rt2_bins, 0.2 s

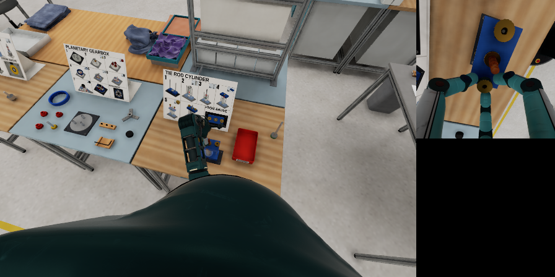R 503 141 959, 0 0 -100, -96 27 1, 29, tips 0 -23 152, 20 11 152, -20 11 152. Base. Camera 94 13 1720, 48 11 -87, 21 -98 0

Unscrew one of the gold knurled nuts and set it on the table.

0 128 127 128 129 128 43 202 128 128 128 128 128 128 128 128 128 128 128 128
